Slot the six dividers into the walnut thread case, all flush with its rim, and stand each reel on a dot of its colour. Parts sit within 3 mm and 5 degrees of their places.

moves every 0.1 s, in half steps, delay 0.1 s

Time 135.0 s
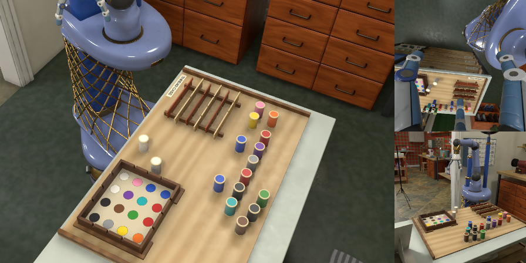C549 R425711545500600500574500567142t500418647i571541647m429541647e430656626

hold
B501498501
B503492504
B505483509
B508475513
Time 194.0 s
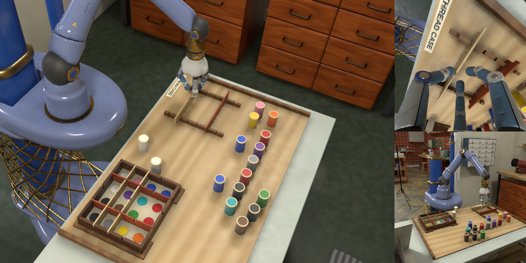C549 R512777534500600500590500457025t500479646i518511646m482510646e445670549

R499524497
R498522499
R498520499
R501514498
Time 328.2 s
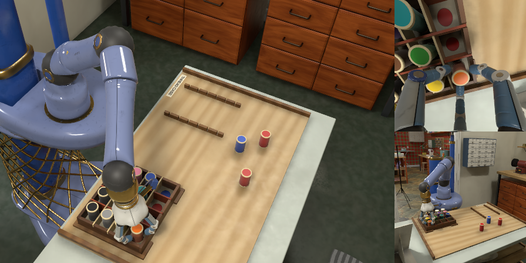C549 R474780399512599502535498406042t500471646i525514646m475514646e459683472

R502480501
R500468500
R505460504
R534462524
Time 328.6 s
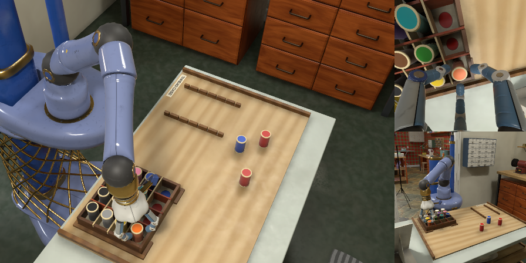C549 R475774399512599502535497406044t500470647i526515647m474515647e458682473

R570472544499500502500
R593482558501500504500
R601492565501500504500e539508549
R602500567501500504500
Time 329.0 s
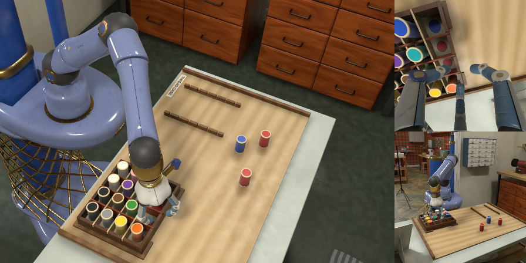C549 R490769409510600502535498406044t500470647i526515647m474515647e461680481

R604502568498500506500
R602498567498500506500
R602494567501500504500
R605496566501500504500
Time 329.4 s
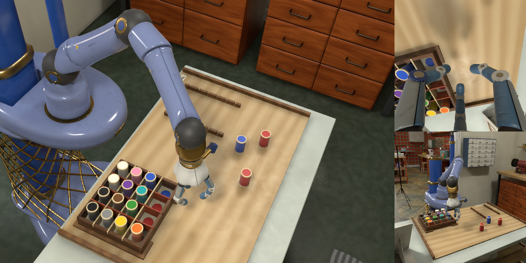C549 R513769424505600501535499406044t500470647i526515647m474515647e470683491

R605498564501498504500
R604500562499498504500e543552516
R598502560499500504500
R594506560
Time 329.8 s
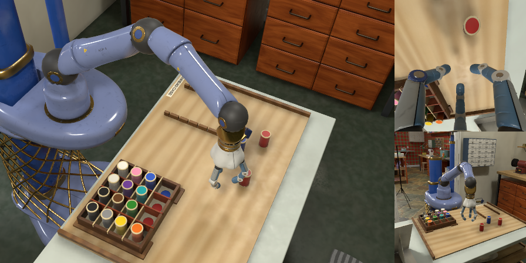C549 R536768438501600500536500407044t500470647i526515647m474515647e478693495

R584510553500500500500
R558516536
R531520521
R510514508
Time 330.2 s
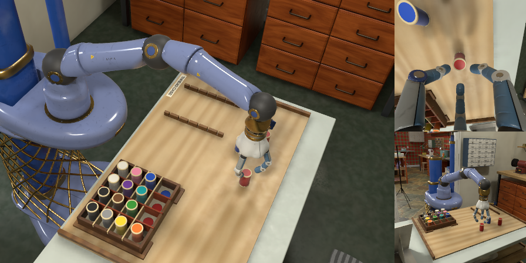C549 R552771448499600500535500406044t500470647i526515647m474515647e485705494

R501510503
R500506500
hold
hold
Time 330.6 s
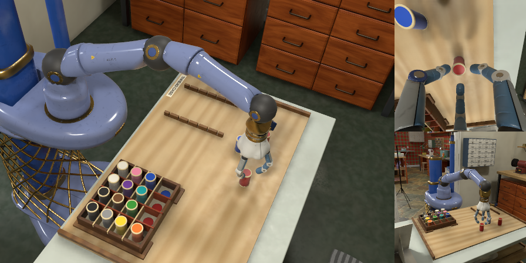C549 R552773449500600500536500407044t500470647i526515647m474515647e486706495

R499512504
R498524508
R498528506
R499526502t500503500i497498500m502498500
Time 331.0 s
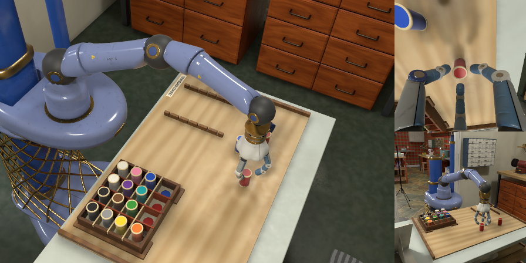C549 R552776449500600500536500407044t500470647i526515647m474515647e486706496

R500520500t500506500i495497500m504497500
R498510499i495497500m504497500
R497504501t500506500i495497500m505498500
Rt500501499i498499499m501500499
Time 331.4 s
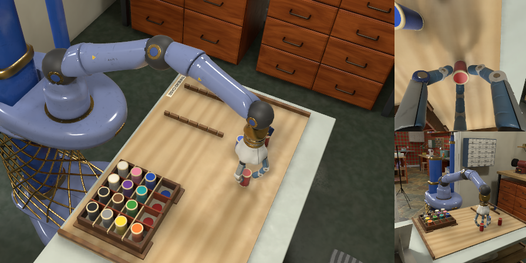C549 R552780450500600500536500407032t500476647i521512647m479512647e486707497

R500500500t500507497i491495496m508496496
Rt500513494i483490491m516490492
Rt500519492i477487487m523487488
Rt500520490i475486485m524486486
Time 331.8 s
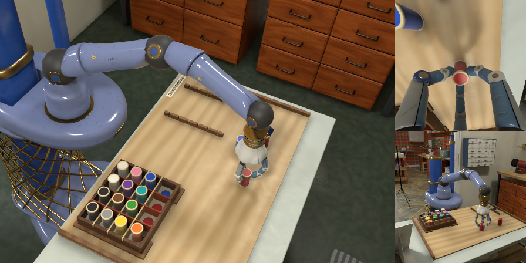C549 R552780450500600500536500407028t500478646i519511646m481511645e486707497

Rt500519491i476486486m523486487
Rt500518492i477487487m522487488
R500496500t500517492i479488488m521487489
R500484500t500516492m520488489
R500466500t500516493i480488489
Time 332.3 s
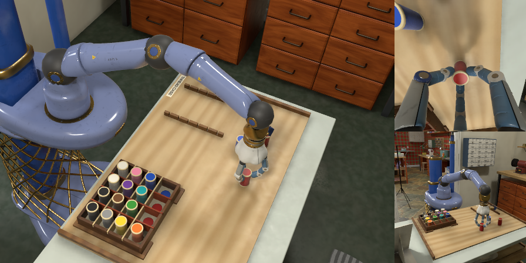C549 R552780450500600500536500407027t500479646i519511646m481511646e486707497

R500438500t500515493m519488489
R494416498i481489489m519488490
R462424481501504503500i481489490
R426442461502508501500e470440513
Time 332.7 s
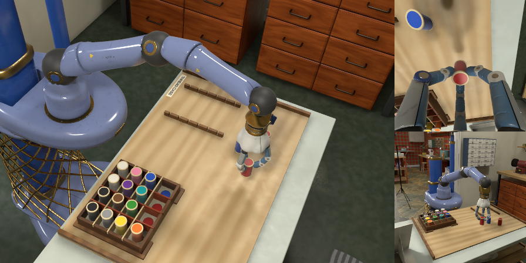C549 R551765449500600500535500406027t500479646i519511646m481511646e484703495

R406468448500512500500m518489490e465436518
R397488443499518502500e463442509
R392498439499522502500e466452501
R391498441499524502500
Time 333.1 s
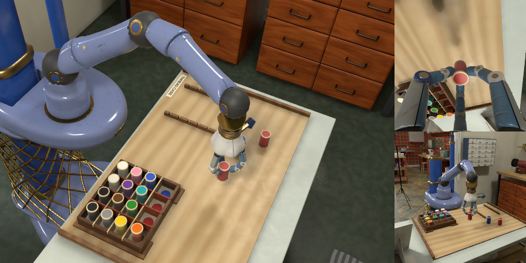C549 R530760438501600501525500403027t500479646i519511646m481511646e477689498

R387498442499526502500
R387498440499526502500
R387498440499524502500
R386498437499522502500
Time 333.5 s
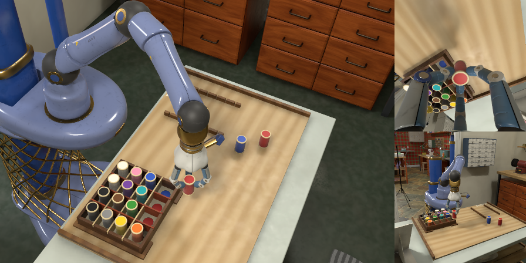C549 R502759423501600500503500400027t500479646i519511646m481511646e467679495

R393500440499518502500
R407504449501514503500e484496472
R437510467e494502481
R466516482500502500500
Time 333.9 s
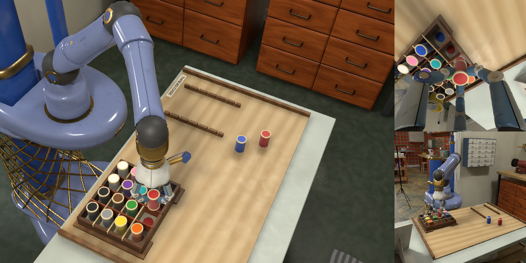C549 R483760413500600501493501400027t500479646i519511646m481511646e463677490

R485514493
R496510499
R501506503
hold
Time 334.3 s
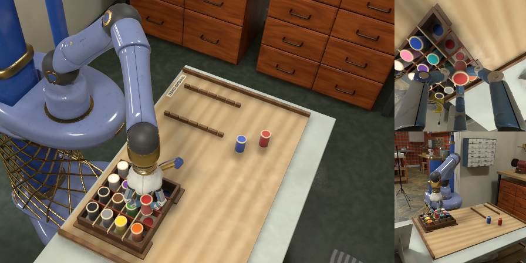C549 R481763412500600501493501400027t500479646i519511646m481511646e463678488

hold
hold
R501514503
R501530503
R501544503
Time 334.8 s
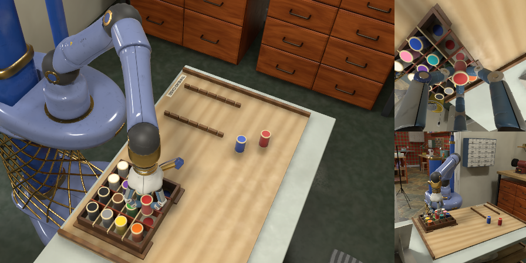C549 R481764412500600501493501400027t500479646i519511646m481511646e463678488

R501550503498500499500
R501546503
R499538502
R499528502
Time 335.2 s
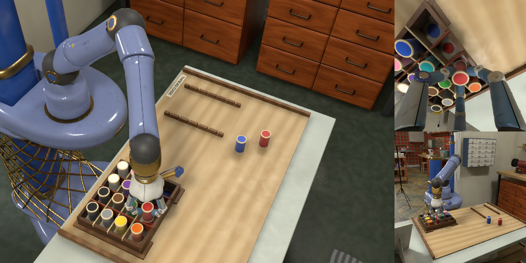C549 R481774413500600500493500400027t500479646i519511646m481511646e465681487

R500520500t500511495i486491493m514491493
R500512500t500504499i495497498m505497498
Rt500499500i501500500m499500500
R500504500t500499500i501501500m499501500
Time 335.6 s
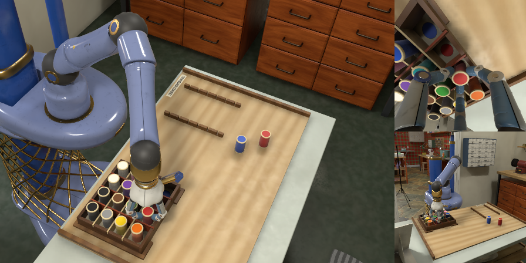C549 R481779413500600500493500400028t500478646i519511646m480511646e466682486

Rt500498500i501501500m499501500
Rt500498500i502501500m498501500
Rt500495500i505503500m496502500
Rt500495500m496503500
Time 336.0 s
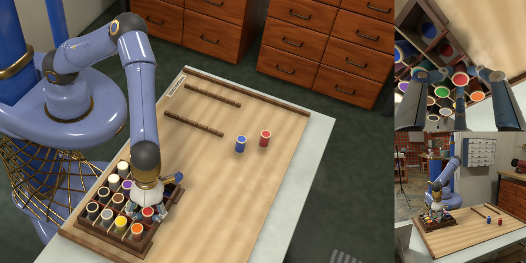C549 R481780413500600500493500400033t500476646i521512646m478512646e466683486

R500498500m497502500
Rt500498500
hold
R500496500
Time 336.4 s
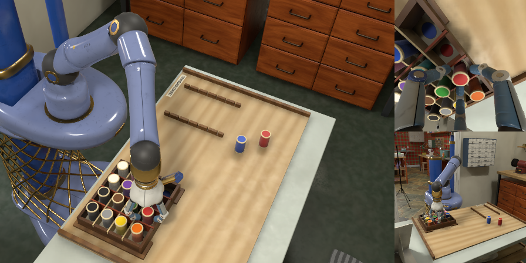C549 R481780413500600500493500400043t500471646i525515646m474515646e466682486

R499488497
R499474497
R500462500
R518460516
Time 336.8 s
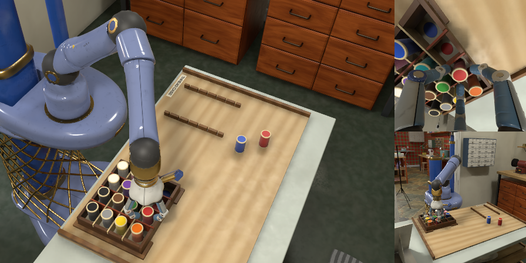C549 R481776413500600500493500400043t500470646i526515646m474515646e466681486

R548464541e508490540
R572472562
R586486572
R589494576501500498500
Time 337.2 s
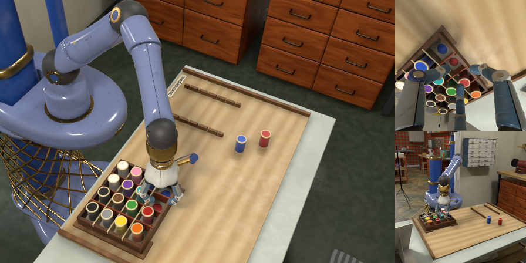C549 R493769423500600500493500400043t500470646i526515646m474515646e466679494

R590498578
R590500580
R591502581501500496500e523518545
R590504578
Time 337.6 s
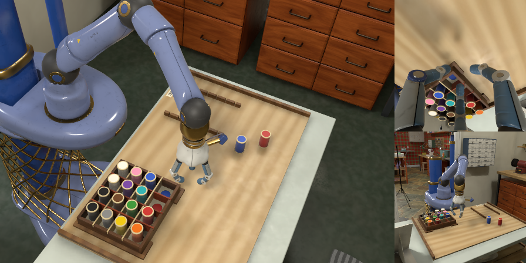C549 R513768440501600500493500400043t500470646i526515646m474515646e470680504

R590502578
R592500579501500498500
R590502578499500496500
R590502580
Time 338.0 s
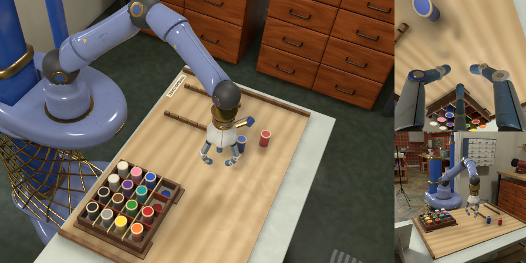C549 R536769459503600500493500400043t500470646i526515646m474515646e477687514

R587502581501500496500
R588502579
R590504578e532556513
R589504576499500496500
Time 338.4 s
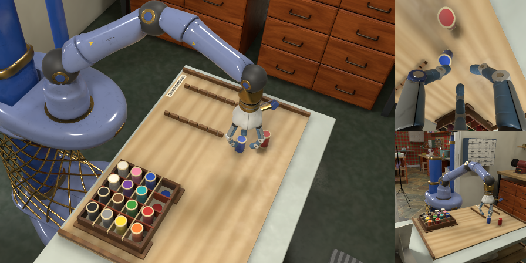C549 R555769477504600500492500400043t500470646i526515646m474515646e483697517

R586506572
R566508555
R540512532
R519510513
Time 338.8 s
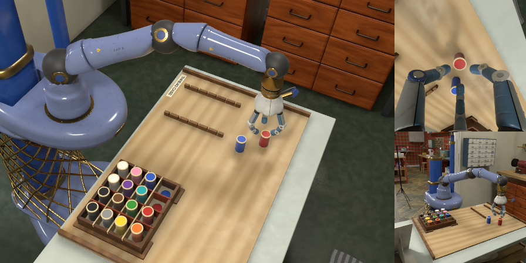C549 R569771488505600499492499400043t500470646i526515646m474515646e488708515

R508508502
R503508499
hold
hold
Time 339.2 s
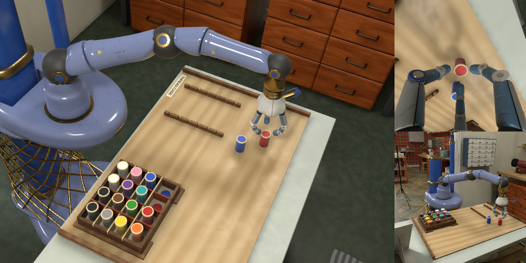C549 R571773489506600499492500400043t500470646i526515646m474515646e490711514

hold
R500500500
R500502500
R499512496
R500524494
R499526496
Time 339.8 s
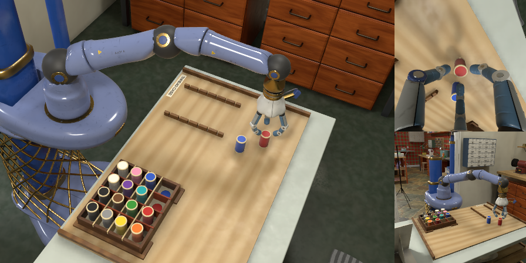C549 R571774489506600499493500400043t500470646i526515646m474515646e490711514

R499524497t500502500i498499500m501499500
R498518499t500504500i496498500m506496500
R500512500t500504500m508496500
R500506500t500504500i496498500m503498500
